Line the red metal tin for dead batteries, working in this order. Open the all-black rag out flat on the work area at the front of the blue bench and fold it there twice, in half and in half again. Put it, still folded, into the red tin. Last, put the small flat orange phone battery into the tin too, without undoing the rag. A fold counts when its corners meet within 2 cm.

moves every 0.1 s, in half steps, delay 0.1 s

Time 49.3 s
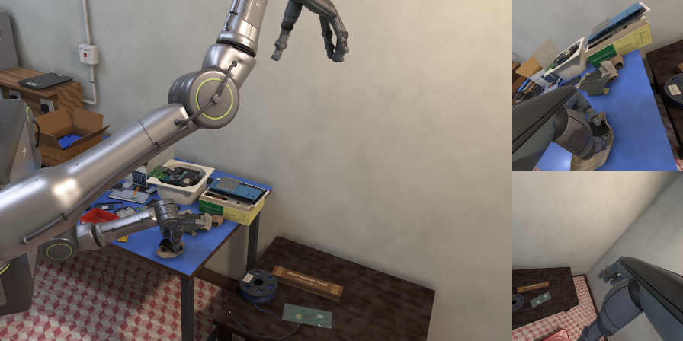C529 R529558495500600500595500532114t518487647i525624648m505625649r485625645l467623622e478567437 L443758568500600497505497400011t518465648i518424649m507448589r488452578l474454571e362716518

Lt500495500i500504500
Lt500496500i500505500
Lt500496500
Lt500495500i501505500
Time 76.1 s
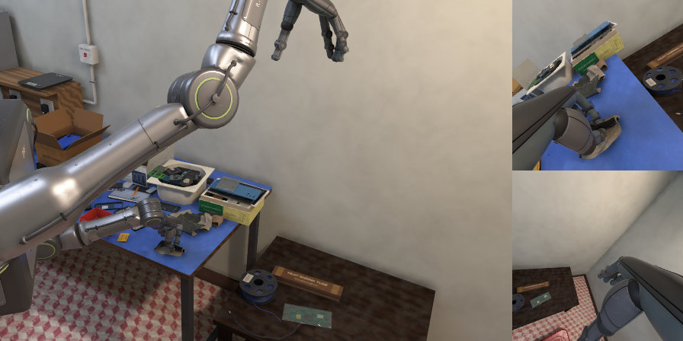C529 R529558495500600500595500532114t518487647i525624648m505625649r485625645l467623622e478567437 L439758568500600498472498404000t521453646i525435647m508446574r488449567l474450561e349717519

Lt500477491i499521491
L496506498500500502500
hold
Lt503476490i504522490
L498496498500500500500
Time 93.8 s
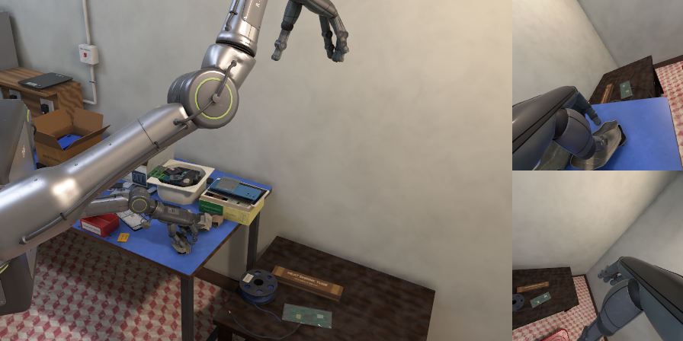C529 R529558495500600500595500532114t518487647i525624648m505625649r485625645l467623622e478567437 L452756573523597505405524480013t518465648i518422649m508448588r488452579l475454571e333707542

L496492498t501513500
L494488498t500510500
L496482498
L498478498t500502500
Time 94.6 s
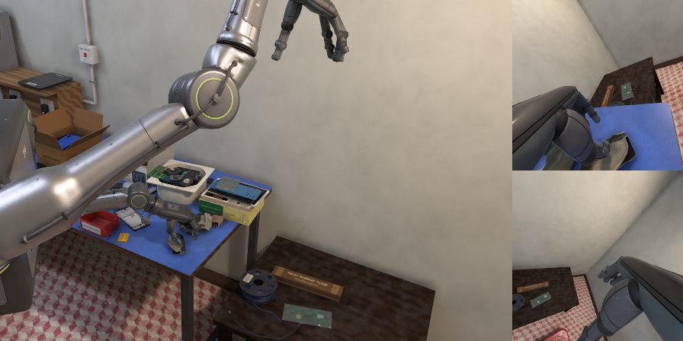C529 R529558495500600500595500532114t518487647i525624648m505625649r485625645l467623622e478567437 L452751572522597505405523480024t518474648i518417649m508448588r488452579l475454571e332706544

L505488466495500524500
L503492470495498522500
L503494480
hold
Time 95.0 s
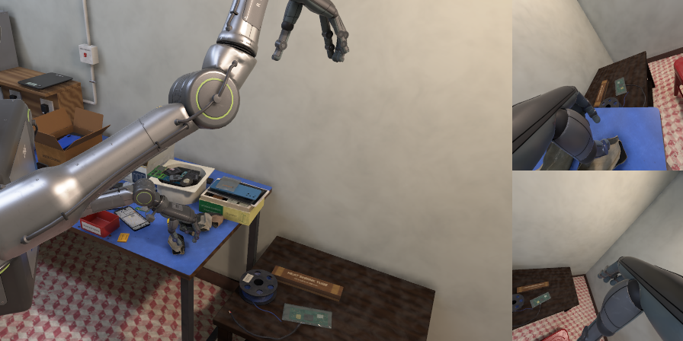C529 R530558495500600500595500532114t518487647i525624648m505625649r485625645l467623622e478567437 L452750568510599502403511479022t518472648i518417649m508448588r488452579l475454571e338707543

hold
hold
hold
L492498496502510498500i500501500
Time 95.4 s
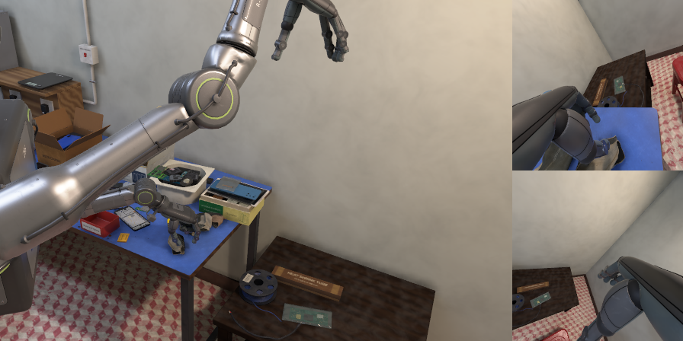C529 R529558495500600500595500532114t518487647i525624648m505625649r485625645l467623622e478567437 L452750567509600502403509478022t518472648i518417649m508448588r488452579l475454571e339707543

L484498492502520496500t500496500i500504500
L478496491502526494500
L476496491500524492500t500496500
L480496493500518494500t500494499i500506499m500500499r500500499l500500499
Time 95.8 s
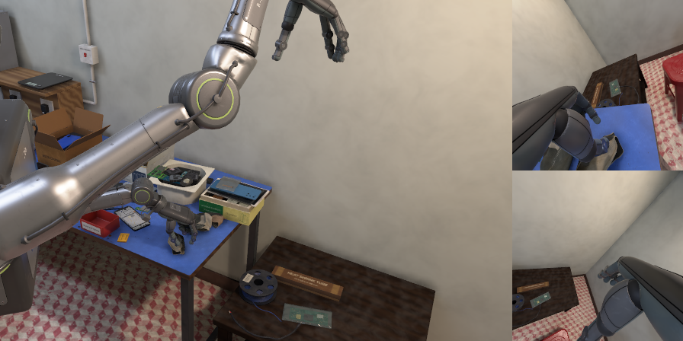C529 R530558495500600500595500532114t518487647i525624648m505625649r485625645l467623622e478567437 L450750566512599502401512490017t518469648i518420649m508448588r488452579l475454571e336706544

L484502494t499500500i499500500m500501500r499500500l501500500
L492506496t500497499i500503499
L496510496t500502501i500498501m500500501
L500512498
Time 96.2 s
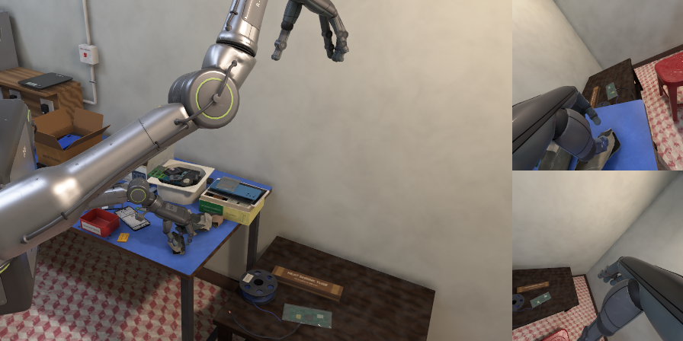C529 R529558495500600500595500532114t518487647i525624648m505625649r485625645l467623622e478567437 L448750565514599501401514495012t518466647i518423648m508449588r488452579l475454571e332705546

L498516498r501500500
L498518498
L498518498
L498514498
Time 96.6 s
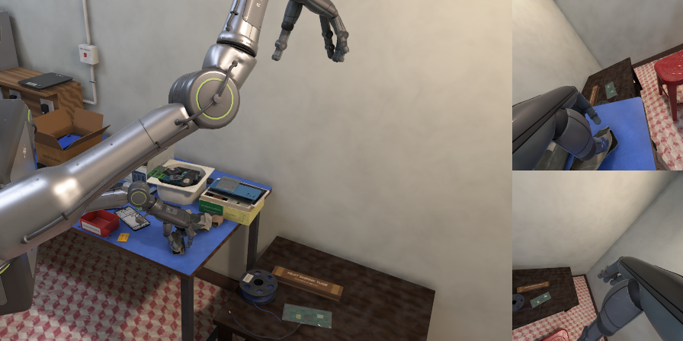C529 R530558495500600500595500532114t518487647i525624648m505625649r485625645l467623622e478567437 L448753565514599501401514495015t518468648i518421650m508448588r489452579l475454571e333705545

L500512498
L500510498
L500508498
hold
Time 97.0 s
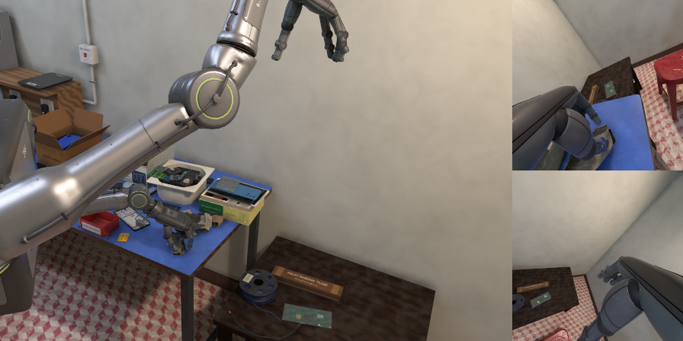C529 R530558495500600500595500532114t518487647i525624648m505625649r485625645l467623622e478567437 L448756565514599501401514495015t518468648i518421650m508448588r489452579l475454571e333706543

hold
hold
L494498498500498496500t500497500i500503500
L492498498500498492500t500493500i500506500
L488498498500498488500i500506500
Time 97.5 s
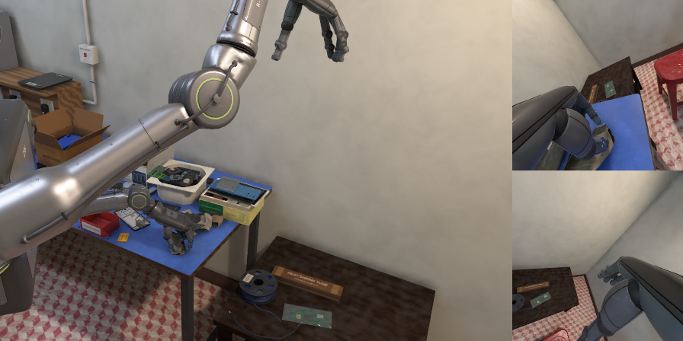C529 R530558495500600500595500532114t518487647i525624648m505625649r485625645l467623622e478567437 L448756565514599501401514495014t518467648i518422650m508448588r489452579l475454571e333706543

L488498498500500484500t500494500i500507500
L486498496500500482500t500495500i501507500
L486498498501500480500t500495500i501507500
L484500498503500478500t500495500i501507500
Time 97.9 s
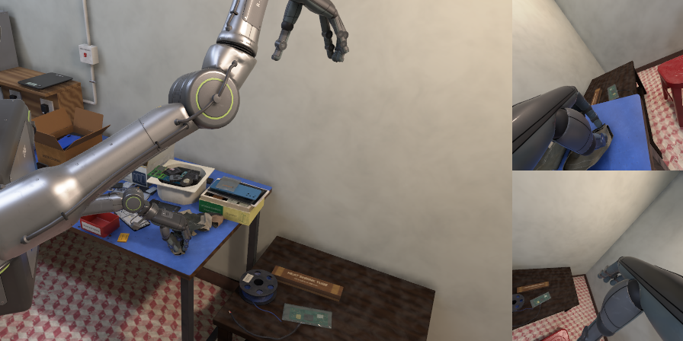C529 R529558495500600500595500532114t518487647i525624648m505625649r485625645l467623622e478567437 L446756565522597501403522495003t518459648i519430650m508448588r489452579l475454571e328706542

L484500498503500474500t500494500i501507500
L484500496503500472500t500494500i501507499
L486500498501500472500t500494500i501508498
L490500498501500480500t500493499
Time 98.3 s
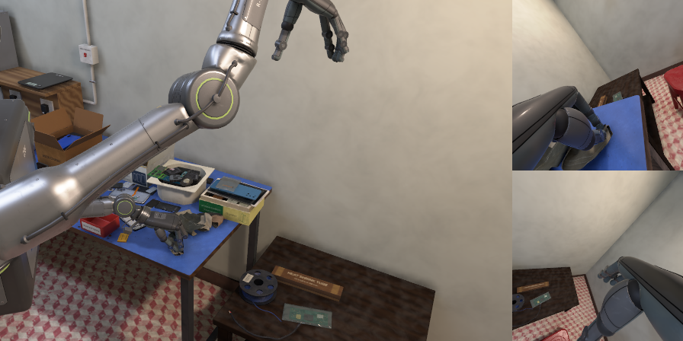C529 R530558495500600500595500532114t518487647i525624648m505625649r485625645l467623622e478567437 L445756565536593502407536495000t518453649i520437650m508448588r489452579l475454571e321705539

L494500500t500495499i500503499
Lt500491497i501507498m500500498r499500498l500500499
Lt501489496i502511496m500500496r500500496l500500497
Ll501500497
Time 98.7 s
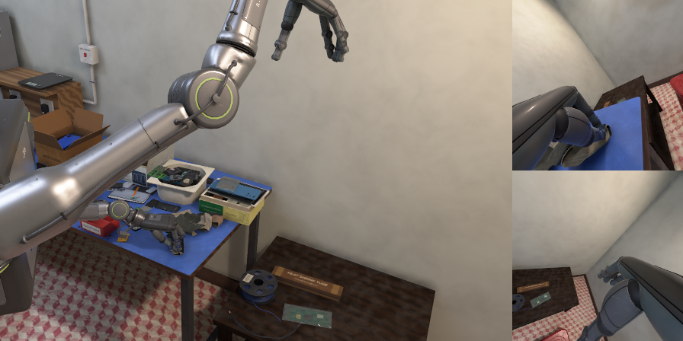C529 R530558495500600500595500532114t518487647i525624648m505625649r485625645l467623622e478567437 L444757565544590502410544495000t517451649i520438650m508448587r488452578l475454570e318705537

Lm500500496r500500496l501499497
Lm500500496r500500497l501499497
Lm500500496r500500497l500500497
L502496496500500508500m500500496r500500497l500500497
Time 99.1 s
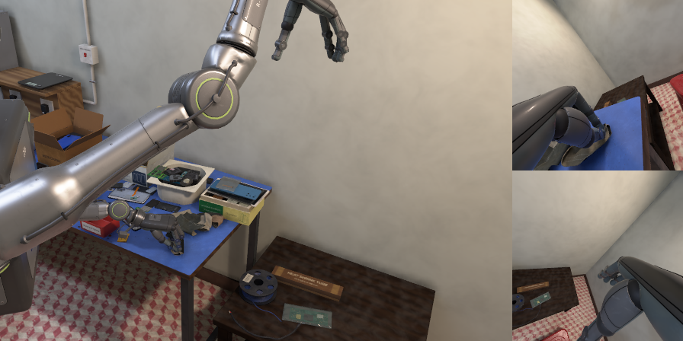C529 R529558495500600500595500532114t518487647i525624648m505625649r485625645l467623622e478567437 L444757565544590502410544495000t517451648i520438650m508448583r489452574l475453567e318705537

L504496496499500520500m500500496r500499497l500500497
L508494498499500532500r500499497l500499497
L508494500499498538500m500500497r499499497
L510494500499498540500m500499497l500499498
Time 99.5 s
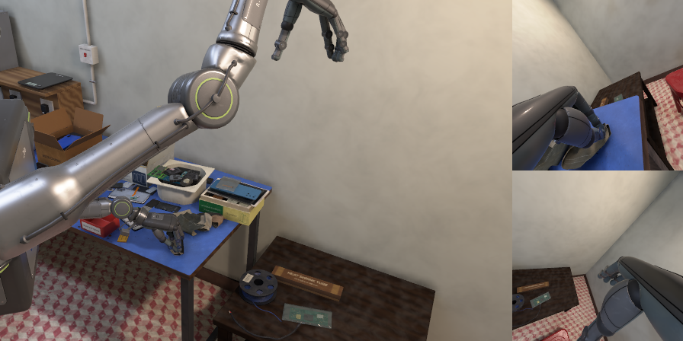C529 R529558495500600500595500532114t518487647i525624648m505625649r485625645l467623622e478567437 L444757565535594502407535495000t517451648i520438650m508448578r489452570l475453563e321705539

L508494500499498542500r499499498l500499499
L510494500499500542500r500498499l500499499
L510494500499500542500m500499499r500498499l500499499
L508496500499500534500r500498499
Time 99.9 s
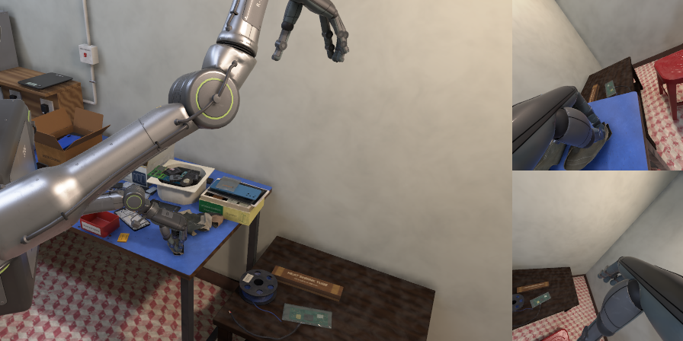C529 R530558495500600500595500532114t518487647i525624648m505625649r485625645l467623622e478567437 L445756565512599501401512494000t517451648i520439649m508447575r488451567l474451561e331706543

L504496498
hold
hold
L498496498
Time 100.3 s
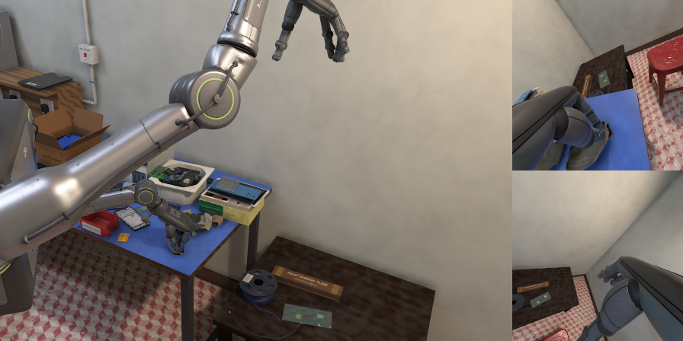C529 R530558495500600500595500532114t518487647i525624648m505625649r485625645l467623622e478567437 L445756565497600500400497494000t517451648i520439649m508446574r488449567l474451560e339706545

hold
hold
L500502498
L498508498
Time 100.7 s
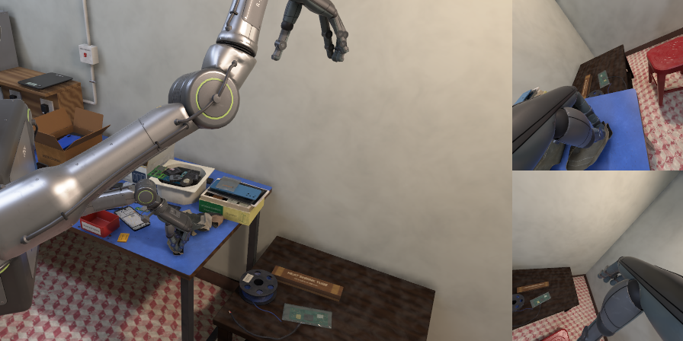C529 R529558495500600500595500532114t518487647i525624648m505625649r485625645l467623622e478567437 L445756565497600500400497494000t517451648i520439649m508446574r488449567l474451560e339706545

L498512498
L498514498
L496516498
hold
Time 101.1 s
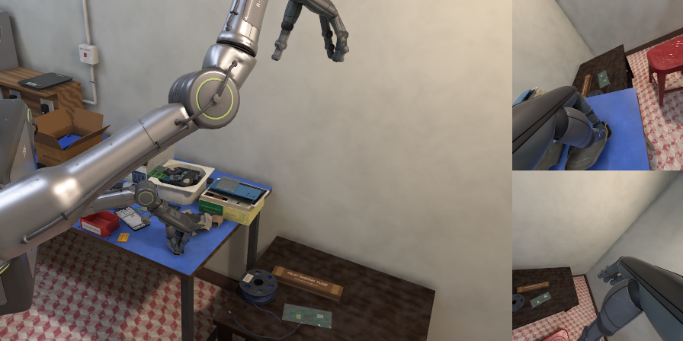C529 R529558495500600500595500532114t518487647i525624648m505625649r485625645l467623622e478567437 L445757565497600500400497494000t517452649i520439649m508446574r488449567l474451560e339707544

hold
hold
hold
hold
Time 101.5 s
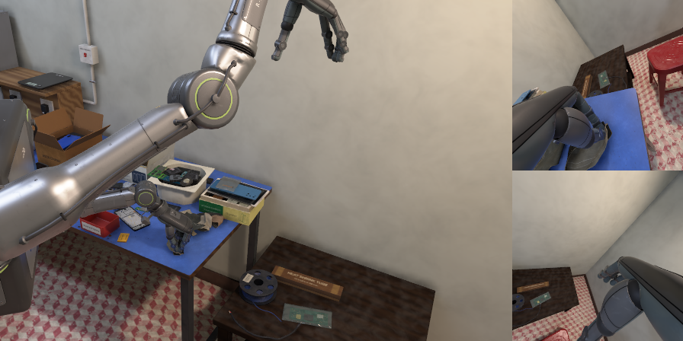C529 R529558495500600500595500532114t518487647i525624648m505625649r485625645l467623622e478567437 L445757565498600501400498494000t517452649i520440649m508446574r488449567l474451560e339707544

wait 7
L498500498t502486495i502511496m500500501l500500501
L496500498t502482493i502515494m500501502r500500501
L496492498t502490496i501508497m500501505r500501502l501502502
L496482500t501506499i499492500m500501507r500501504l501502506
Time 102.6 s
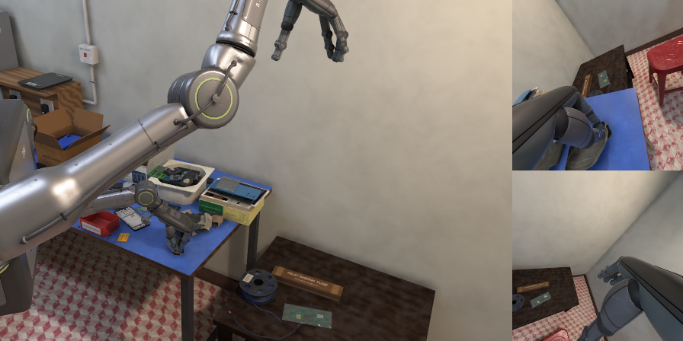C529 R530558495500600500595500532114t518487647i525624648m505625649r485625645l467623622e478567437 L445757565497600500400497494000t517451648i520440649m508447576r488449567l474451561e339707545

L498470502500500500500t501514500i499489499m500500507r500502509l501502508
L502462504498500498500t501516500i498482500m500500507r500501505
L504456506m500500503l501501505
L504458506498500496500m499500503r500500502l500500502
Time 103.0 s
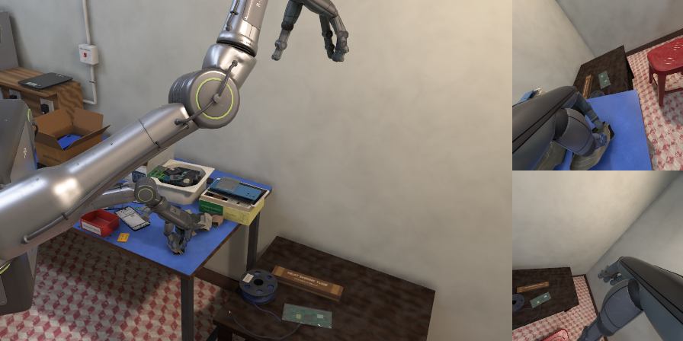C529 R529558495500600500595500532114t518487647i525624648m505625649r485625645l467623622e478567437 L445754566497600500400497494007t518463648i519429648m508447584r488451575l474453569e338705547

L502468504m499500502
Lr500500502
Lm500501502r500500502
Lr500501502
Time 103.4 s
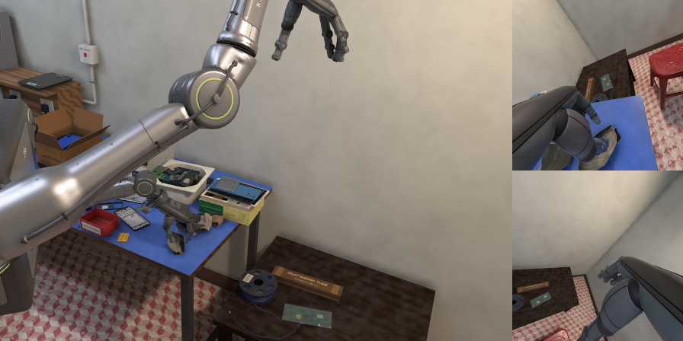C529 R530558495500600500595500532114t518487647i525624648m505625649r485625645l467623622e478567437 L446748567499600499400499494016t518468648i518420649m507447587r488451577l474453571e338703551

Ll501500500
hold
L498504498502496500500t500497500i500504500
L496514494502486498500t500496500i500505500
L492524490502476498500i500505500
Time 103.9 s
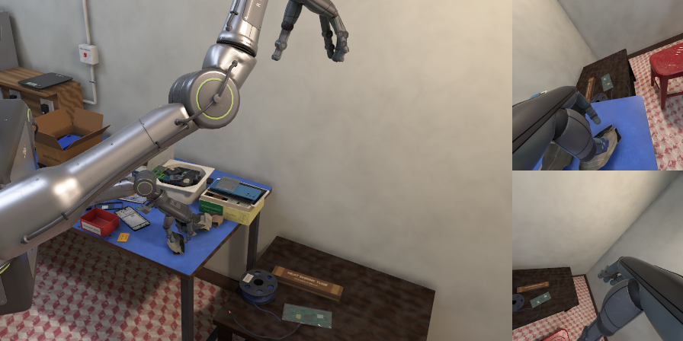C529 R530558495500600500595500532114t518487647i525624648m505625649r485625645l467623622e478567437 L446749567499600499400499493014t518467648i518422649m507448588r488452578l475453571e338703550

L490528486502470496500t499496500i500503500
L492524488502474498500t500498500i501504499
Lt500492498i501510497m500500497r500500497l500500498
Lt500499500i499500500m500499500r499500500l500501500
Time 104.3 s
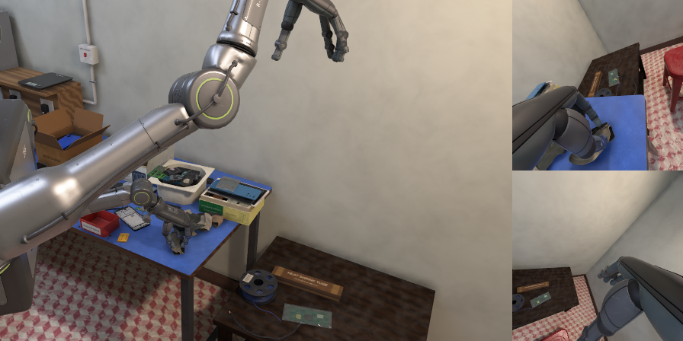C529 R529558495500600500595500532114t518487647i525624648m505625649r485625645l467623622e478567437 L445753566500600500403500477007t518463648i519427649m507448588r488452578l475453571e336707543

Lt500497500i500502500m500500499r499500500
Lt500503501i499495501m500500502r500500502l500500501
L498498498i500497501
hold
hold
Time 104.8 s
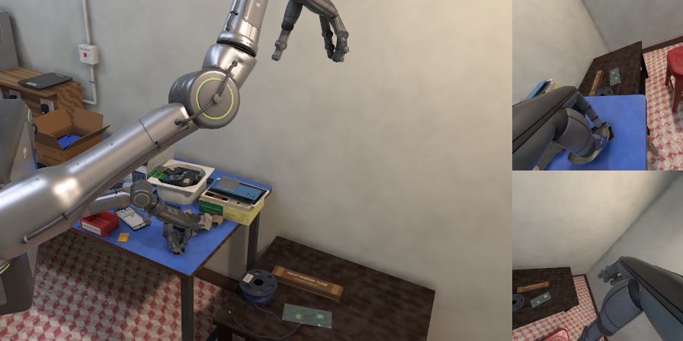C529 R530558495500600500595500532114t518487647i525624648m505625649r485625645l467623622e478567437 L445754565500600500403500476007t518462648i519427649m507448588r488452579l474454571e336708541

L498504498502500498500
L500512498
L498518498500498498500
L500516498
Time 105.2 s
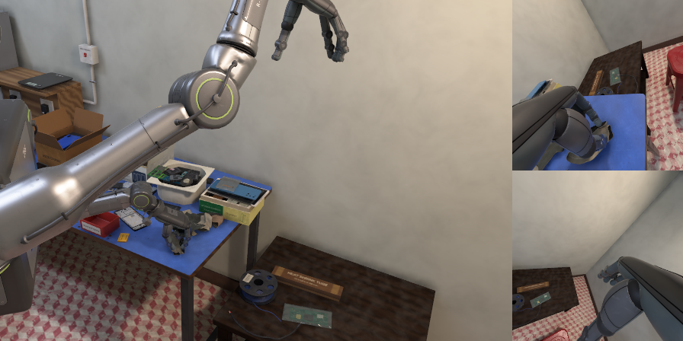C529 R529558495500600500595500532114t518487647i525624648m505625649r485625645l467623622e478567437 L445755565501600501403501476007t518462648i519426650m507448589r488452579l474453571e336708541

L498510498
hold
hold
hold
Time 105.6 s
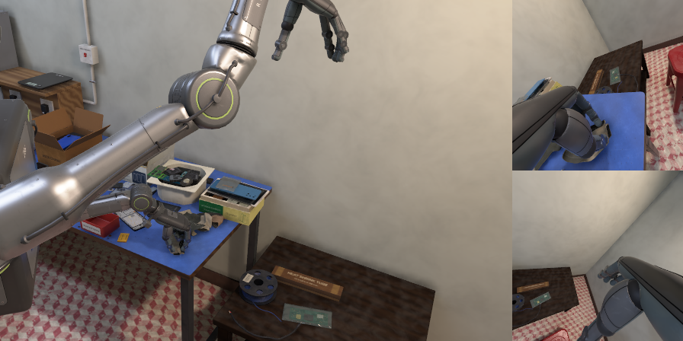C529 R530558495500600500595500532114t518487647i525624648m505625649r485625645l467623622e478567437 L445757565501600500403501475007t518462648i519426650m507448589r488452579l474453571e336709540

hold
L500500498
hold
L500502498
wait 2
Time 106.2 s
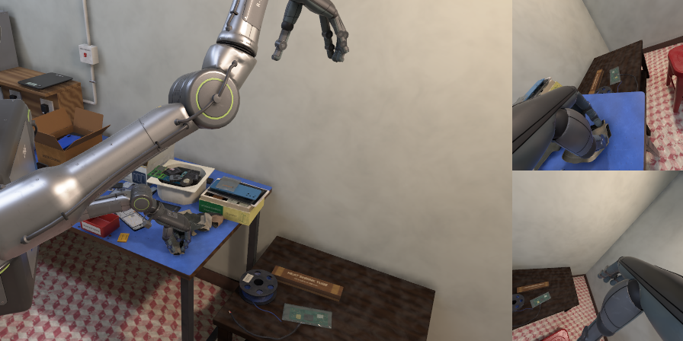C529 R529558495500600500595500532114t518487647i525624648m505625649r485625645l467623622e478567437 L445758565501600500403501475008t518462648i519426650m507448589r488452579l474453571e336709539

L498500498
Li499500499
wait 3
L498500496t500497500i500502500
L494500496t500496500
L492500496i500503500
L490500496t500496500i500503500
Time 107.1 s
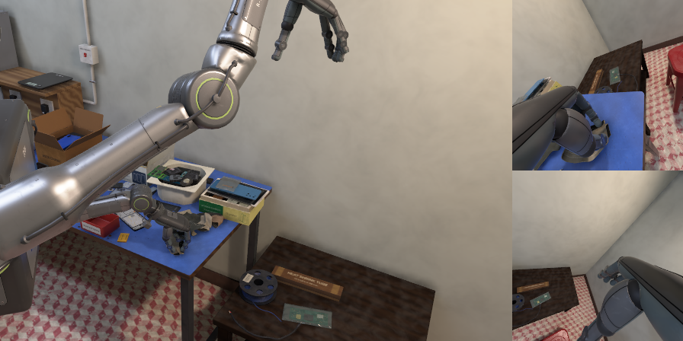C529 R529558495500600500595500532114t518487647i525624648m505625649r485625645l467623622e478567437 L444758565501600500403501475004t518460648i518428649m507448589r488452579l474453571e336709539

L490500496t500496500i500503500
L490500496i500504500
L490502496t500497500i500504500
L492500498t500497500i500504500
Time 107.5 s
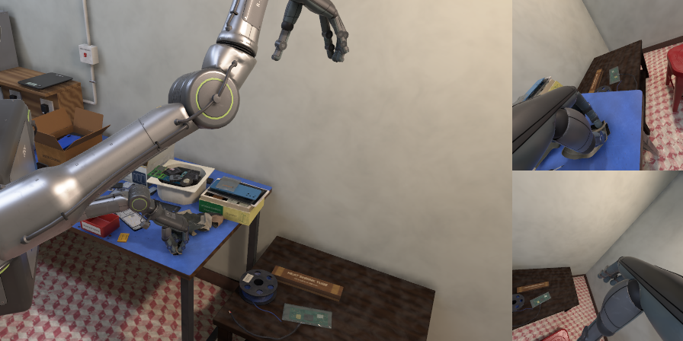C529 R530558495500600500595500532114t518487647i525624648m505625649r485625645l467623622e478567437 L443758565501600500403501475000t518455648i519431649m507448589r488452579l474453571e335709539

L492500498i501505500
L492502498t501497501i501506500
Lt500497500i501507499
Lt500496500i501508499
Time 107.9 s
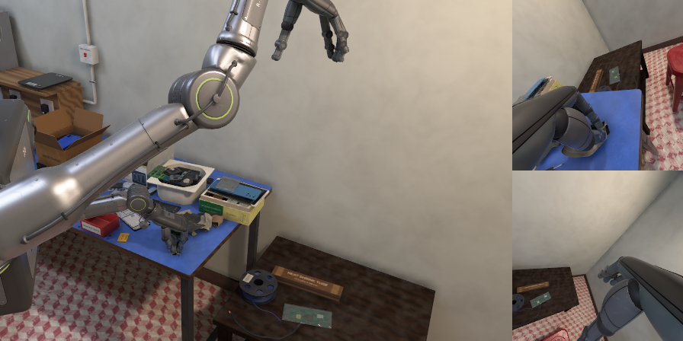C529 R529558495500600500595500532114t518487647i525624648m505625649r485625645l467623622e478567437 L442757565502600501403502475000t518453648i519433651m507448589r488452579l474453571e333708539

L496502498500500500500t500494500i500503499
hold
L496502498t501495498i501507498
Lt501492497i502513497m500500497r500500498l501500498
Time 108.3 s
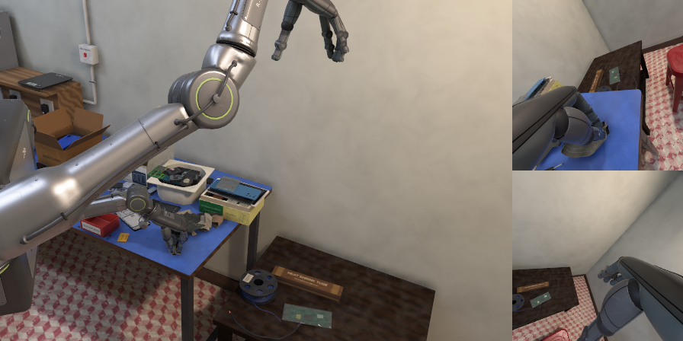C529 R529558495500600500595500532114t518487647i525624648m505625649r485625645l467623622e478567437 L442757565502600500403502475000t517451649i519433651m507448589r488452579l474453571e333708539

Lt502489496i503515496m500500496r500500496l501499497
hold
Lt501489496i502513496m500500496r500500496l501499497
Lt501488496m500500496r500500497l501499497
